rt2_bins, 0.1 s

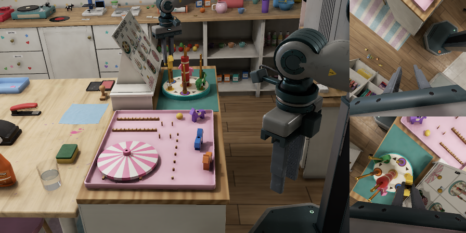R 536 -605 944, 1 -1 -100, 94 33 1, 20. L 397 472 1095, 0 0 -100, -78 -63 0, 42. Base. Camera 647 1000 1570, -7 -86 -50, -99 11 -5

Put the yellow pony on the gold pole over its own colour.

0 127 128 117 128 128 128 255 128 128 128 128 128 128 172 128 128 128
